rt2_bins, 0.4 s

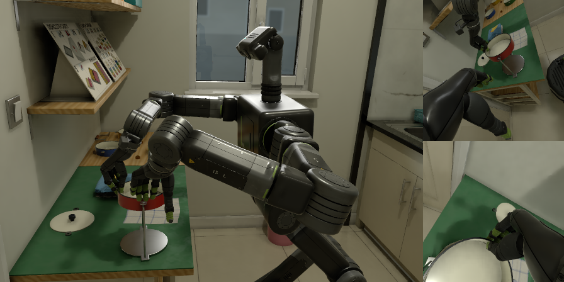R 500 19 191, -18 10 -98, 95 -24 -20, 0, tips 15 39 124, 21 50 125, 3 52 125, -12 47 122, -28 49 109. L 383 335 294, 0 0 -100, -35 94 0, 96, tips 15 12 123, 21 -106 124, 4 -106 125, -13 -107 122, -28 -104 102. Base. Camera 408 1094 700, -18 -93 -31, -98 18 3

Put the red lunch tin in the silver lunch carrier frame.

0 129 129 118 128 128 126 255 128 128 128 128 128 128 128 128 128 128 128 128 128 128 128 128 128 128 128 128 128 0 128 128 128 128 128 128 128 128 128 128 128 128 128 128 128 128 128 128
